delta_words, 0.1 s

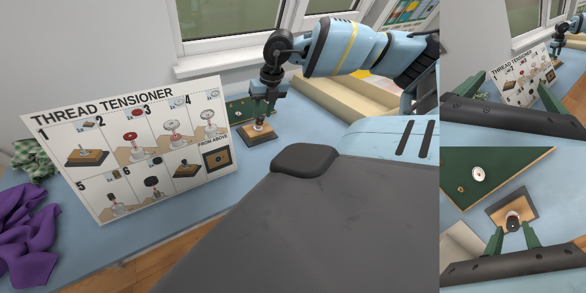R 154 333 438, 1 100 -1, 99 -1 10, 40. L -294 93 30, 17 28 94, 88 38 -28, 110. Base. Head -42 50. Camera 1201, 0 76 64, 100 0 0

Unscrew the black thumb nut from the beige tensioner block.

R down 10 tipaway 1 cw 10 L right 0 E501500
